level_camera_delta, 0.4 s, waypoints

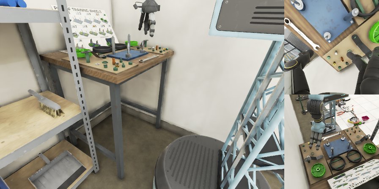R 44 72 981, 0 100 0, -24 0 97, 107, tips 0 -71 176, 30 125 157, 0 60 178, -30 123 159. Base. Camera 1012, 2 49 87, 100 -3 0

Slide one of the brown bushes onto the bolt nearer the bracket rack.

R515500515500465500470t500513500i500499501m500481500r500502498
